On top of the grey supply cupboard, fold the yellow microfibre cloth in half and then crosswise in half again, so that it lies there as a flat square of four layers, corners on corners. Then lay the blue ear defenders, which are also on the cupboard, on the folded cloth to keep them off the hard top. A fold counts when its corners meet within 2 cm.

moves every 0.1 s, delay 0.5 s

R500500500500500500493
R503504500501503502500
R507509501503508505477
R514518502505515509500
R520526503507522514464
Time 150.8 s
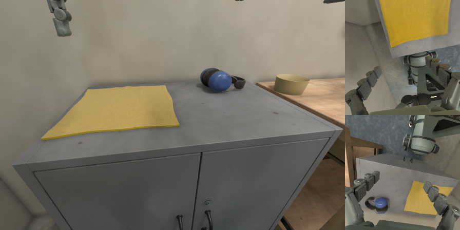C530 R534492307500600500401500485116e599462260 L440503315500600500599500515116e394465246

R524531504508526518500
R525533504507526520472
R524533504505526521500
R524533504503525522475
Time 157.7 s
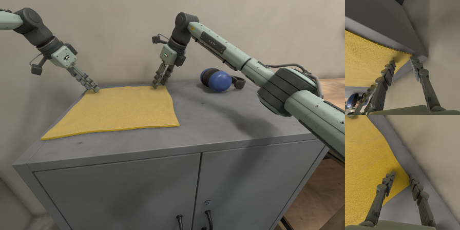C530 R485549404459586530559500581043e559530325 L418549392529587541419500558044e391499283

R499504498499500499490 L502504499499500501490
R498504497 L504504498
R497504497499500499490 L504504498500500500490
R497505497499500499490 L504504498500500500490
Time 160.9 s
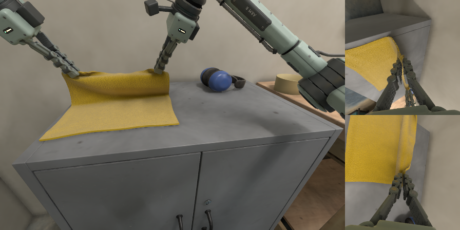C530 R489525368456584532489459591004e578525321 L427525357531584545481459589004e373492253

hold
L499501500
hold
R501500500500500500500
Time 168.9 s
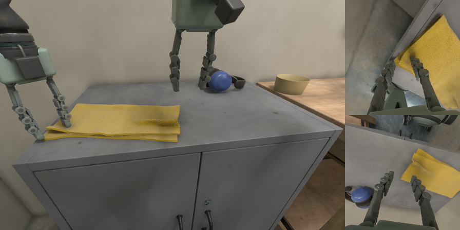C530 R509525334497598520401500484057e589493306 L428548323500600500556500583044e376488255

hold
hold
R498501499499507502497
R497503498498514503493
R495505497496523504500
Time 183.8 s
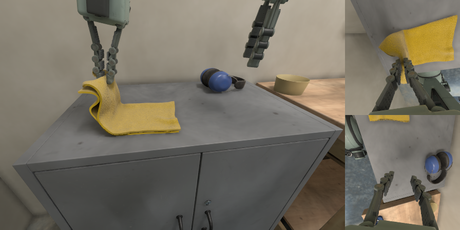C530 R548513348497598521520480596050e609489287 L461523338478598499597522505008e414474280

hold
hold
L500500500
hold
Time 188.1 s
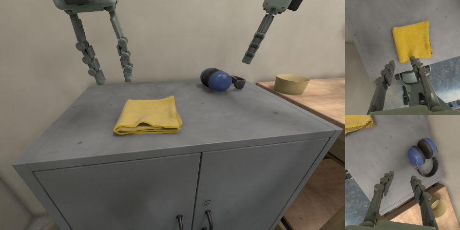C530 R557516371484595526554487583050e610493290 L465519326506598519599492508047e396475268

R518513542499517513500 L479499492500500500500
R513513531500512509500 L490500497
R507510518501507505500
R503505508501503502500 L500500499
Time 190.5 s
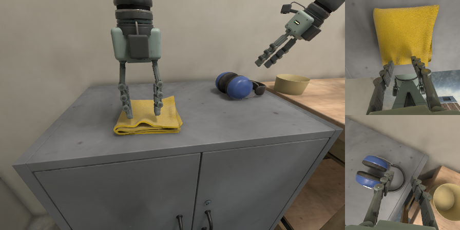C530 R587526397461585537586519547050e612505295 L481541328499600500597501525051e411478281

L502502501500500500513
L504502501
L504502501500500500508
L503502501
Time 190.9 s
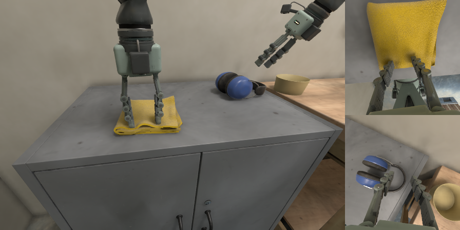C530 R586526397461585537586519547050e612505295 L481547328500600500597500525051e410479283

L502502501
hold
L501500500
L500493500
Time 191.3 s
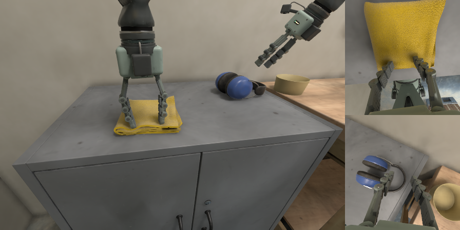C530 R586526397461585537586519547050e612505295 L483547328500600500597500525065e410480283

L500484500
L499470499
L495459498e500486488
L482460494503502499500e486487480
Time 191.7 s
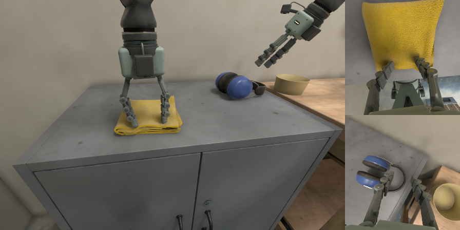C530 R586526397461585537586519547050e612505295 L483548328500600500597500525067e411480284

L468468490505504498500e470494473
L458477486506505497500e459501469
L455482485507505497500e456507466
L454483484507505498500e457511465
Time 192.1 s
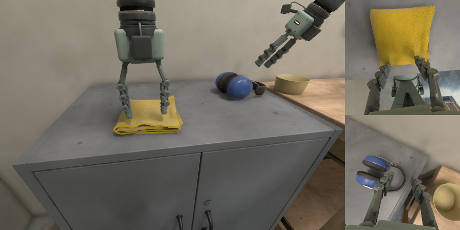C530 R587526397461585537586519547050e612505295 L483538328500600500597500525069e411478282

L454484484507505498500e460514465
L456485486507505498500e464516466
L459487486506505499500e470518469
L469490490504504500500e479514477
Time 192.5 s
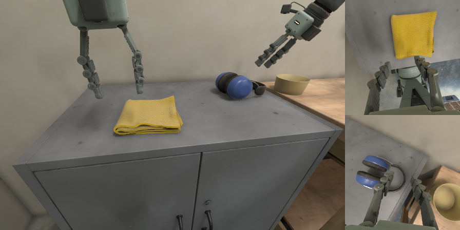C530 R587526397461585536586519547050e612505295 L468525323504600508598494519069e400475271

L481494494503502500500
L491497497
R501500500
hold
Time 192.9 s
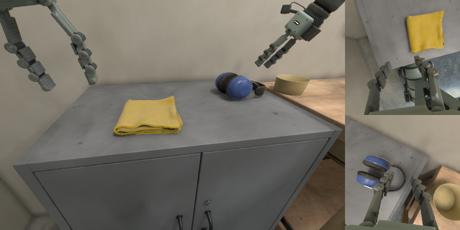C530 R586526397461585537586519547050e612505295 L449518317509598519599488511069e381482255

R500500500
L501501500499500500495
L509503501
L520505502498500501482
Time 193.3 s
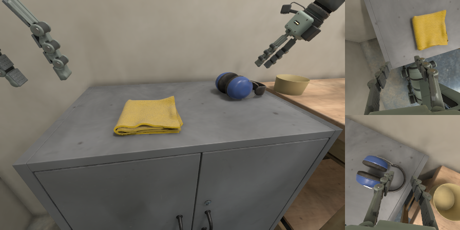C530 R586526397461585537586519547050e612505295 L441516314510597523599488507069e374486248

L534509502496501502500
L545513502495501503474e529480526
L551515503495500503500e536479529
L552514502494500502482e538482531
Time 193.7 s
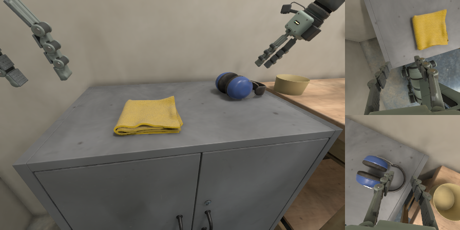C530 R587526397461585537586519547050e612505295 L442516314510597522599488508069e375486248

L552515502494501502500e541485531
L552515503495501502479e543488530
L552516503495500502500e545492529
L551516503495500502483e546496528
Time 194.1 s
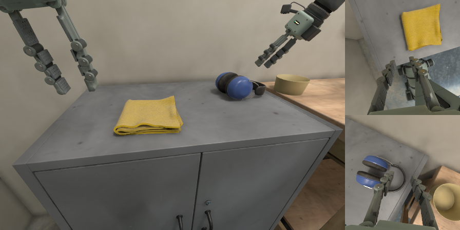C530 R587526397461585537586519547050e612505295 L458520315507598516599492507036e383480257

L545522502495501501500e541501526
L537528502496501501500e533505522
L521530502498500500500e518508515
L508528501e504508509
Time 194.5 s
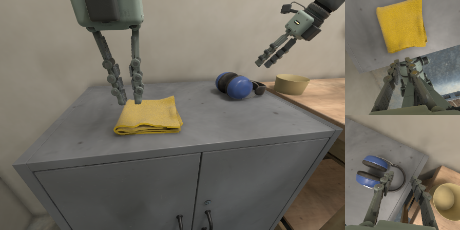C530 R587526397461585537586519547050e612505295 L481527316502600507600497507012e402473270

L500522500
L499516500
L500511500
L500506501
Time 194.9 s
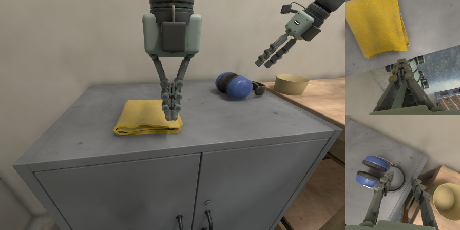C530 R587526397461585537586519547050e612505295 L499538317499600500600501507000e420473282

L499502504
L498501507
L498500509
L499500509
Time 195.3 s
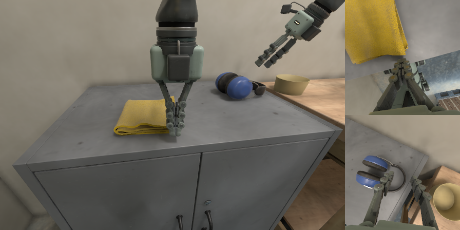C530 R587526397461585537586519547050e612505295 L500547317500600500600500507000e422476285

L499500508
L499500506
hold
L500498500500500500510
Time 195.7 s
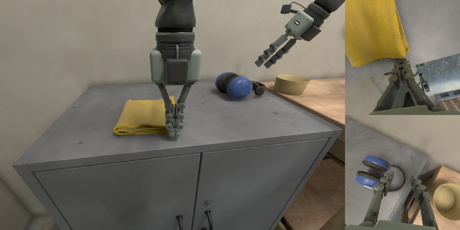C530 R587526397461585537586519547050e612505295 L499548319500600500600500507000e421477286

L501491494500500500508
L501480490501500500530e500489490
L498468495503500500500e498486486
L492462506505500499540e493487485
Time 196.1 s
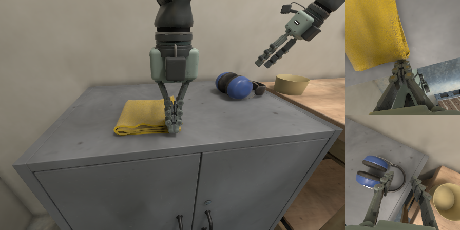C530 R587526397461585537586519547050e612505295 L499548322500600500600500507000e422478287

L484466517510499497540e484490483
L478473523514499496540e477493482
L481482519512499497540
L488489513507499498527
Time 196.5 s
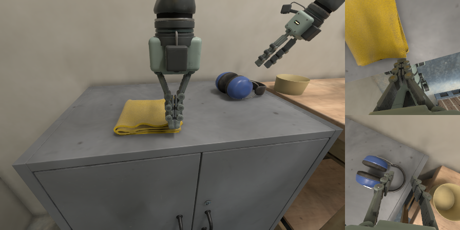C530 R587526397461585537586519547050e612505295 L499541320500600501600500507000e422476285

L495495506503500500500
hold
L500500500501500500500
hold
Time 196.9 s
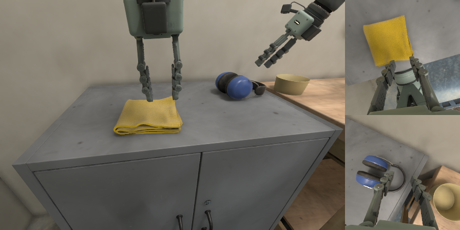C530 R587526397461585537586519547050e612505295 L492528327505598517600494507050e415471278

hold
R500505499500501500500 L492498497
R501510497500502500500 L481496494
R501517496500503500500 L467493490500500499500
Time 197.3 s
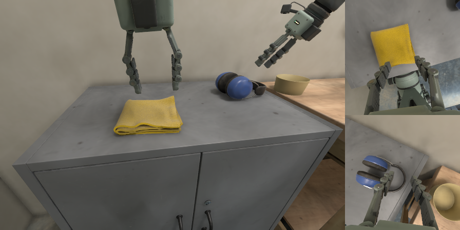C530 R587526397461585537586519547050e612505295 L490526329505598521599493507069e412471276

R501522495500503500500 L456491486e462507476
R500524496500502500500 L451490484500500499500e460509471
R501522498 L451490483500500499500e461512470
R501519499499501501500 L450490483499500499500e464514470
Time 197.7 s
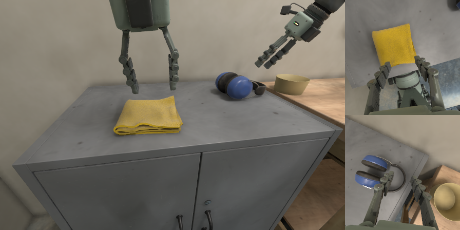C530 R587528397462585537587519546050e612505295 L487525328505597522599493508069e410471275

R500517500 L450490484e467516471
R500514500500500500500 L450490484499500500500e469519471
R500511500 L451489484500500499500e472520471
R500509499 L454490485e476519473
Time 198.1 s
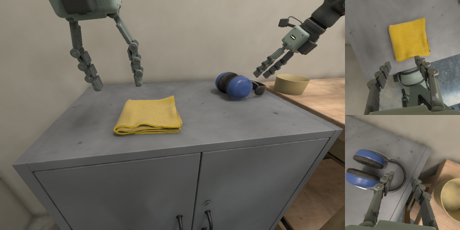C530 R587537395463585538588519543050e617509291 L468521322507597523599491507069e395474265

R500508500 L459491487e481517477
R500506500 L470494490e488512484
R500504500 L481496494499500500500
L491498498
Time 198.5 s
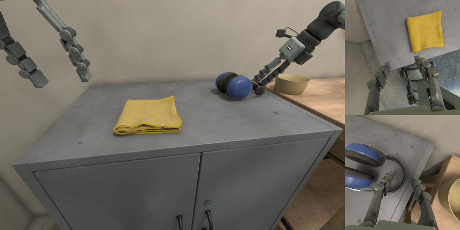C530 R587544395463585538588520542050e619512290 L446517315510597523599489507069e379482252

hold
hold
R500500500500500500460
R500499500500500500460
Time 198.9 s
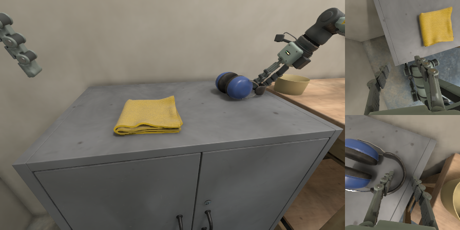C530 R587547395463585538588520542050e620514289 L431513310511597523599488507069e370490241

R500500500500500500460
R500500500
hold
R500500500500500500460
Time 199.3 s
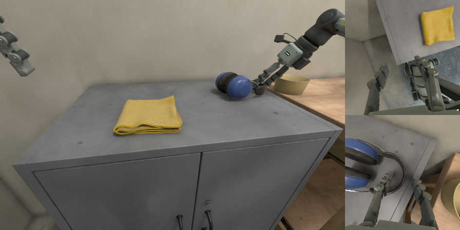C530 R587548395463585538588520542050e620514289 L429513310511597522599487507069e370491241

hold
hold
L500500499
hold
R500498500
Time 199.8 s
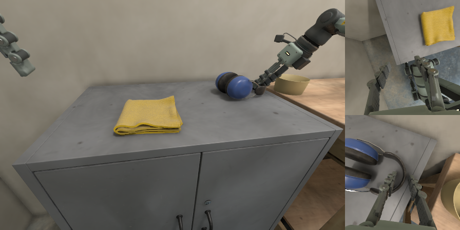C530 R587547395463585538588520542028e620514289 L429513310511597522599488507069e370491241

R500491500
R499482499
R494471497500499501500
R490465496e493484503
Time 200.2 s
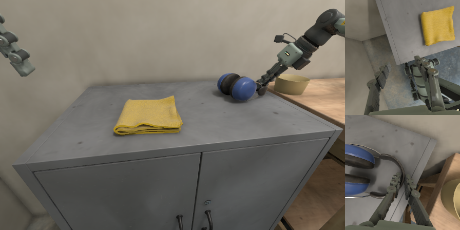C530 R587548395463585538589519542011e620514289 L429513310511597522599488507069e370491241

R492475497
hold
hold
R501500500
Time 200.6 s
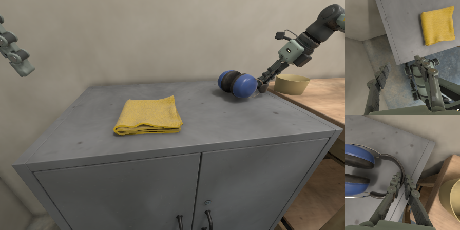C530 R587544395463585538589519542011e619513289 L429513310511597522599488507069e370491241

R497498498499499501500
R480497491499496501500
R462496484500494501500
R454496480500493501500
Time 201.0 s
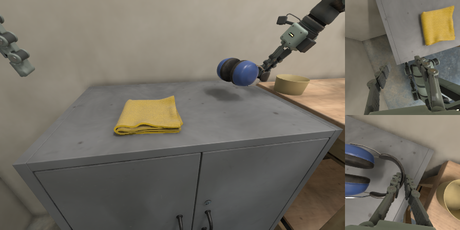C530 R584534394463585538588519543011e618508290 L429513310511597522599488507069e370491241

R453497480499492501500
R453499480499492502500e497494502
R452500480499492502500
R453499480499492501500
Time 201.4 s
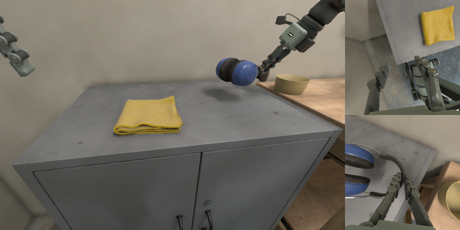C530 R581534392462585537587520545011e617508290 L429513310511597522599488507069e370491241

R453500480499492501500
R453500480499492501500
R453499480499492501500
R453499480499492501500e488491509
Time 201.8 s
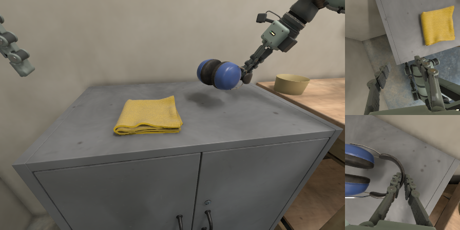C530 R560533384458585533582519554011e618507289 L429513310511597522599488507069e370491241

R453500480499492502500
R454499480499492502500
R454499481500493501500
R454500481500493501500
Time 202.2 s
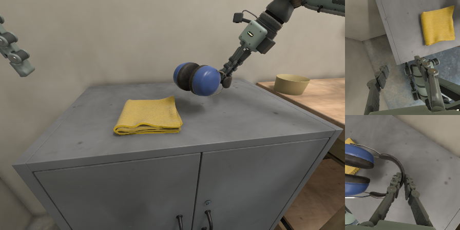C530 R539533375455585528575519564011e615505292 L429513310511597522599488507069e370491241

R455502481499493501500e479491513
R466510485499494501500
R478517491500496501500
R491519496
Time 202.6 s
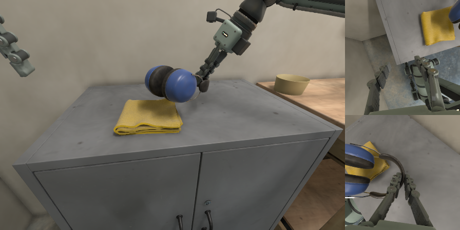C530 R518533366451585522567520572011e609502297 L429513310510597522599488507069e370491241

R498516498499499501500
R500510500
R501506500
R501503500
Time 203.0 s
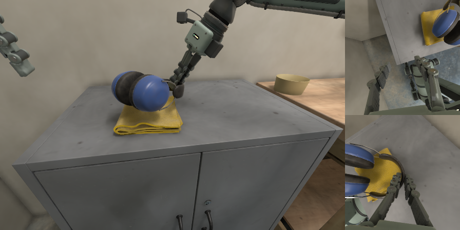C530 R500535359450585517560519578011e601498302 L429513310511597522599488507069e370491241

hold
hold
R500500500500500500523
hold
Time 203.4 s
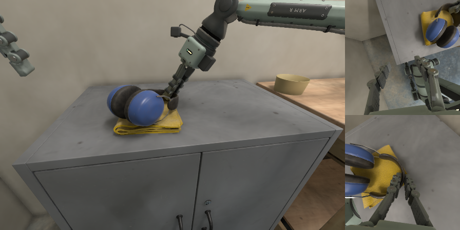C530 R497542358449584516558520579011e600501303 L429513310511597522599488507069e370491241

hold
hold
hold
R500500500499500500500
hold
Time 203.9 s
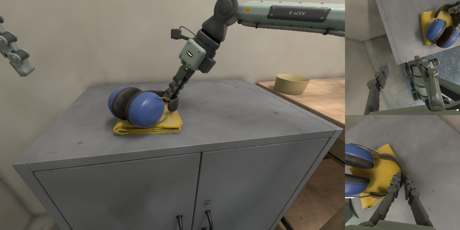C530 R497543358449585517558519579011e600501303 L429513310511597522599488507069e370491241

hold
R501499500
R506492498
R512481496
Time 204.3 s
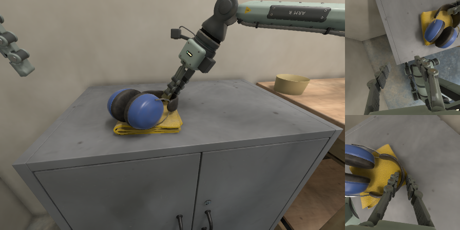C530 R497543358449584516558519579028e600501304 L429513310511597522599488507069e370491241

R522467493
R531457491
R539458489e520493478
R545463488e522496476
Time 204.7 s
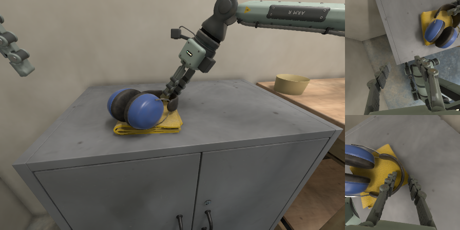C530 R497543358449585516558520579034e600501304 L429513310511597522599488507069e370491241

R545469488e521500477
R542473489
R531481492
R519489495
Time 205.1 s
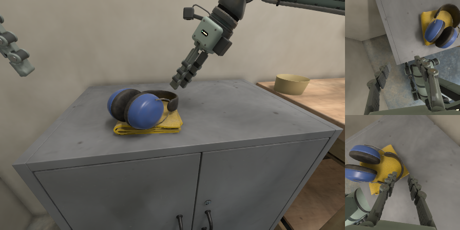C530 R506530355449584516558520579034e606499298 L429513310511597522599487507069e370491241

R508495498
hold
hold
hold
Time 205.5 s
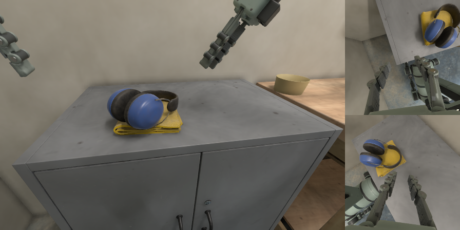C530 R525515350449584516558520579034e615499288 L429513310511597522599487507069e370491241

hold
hold
hold
hold
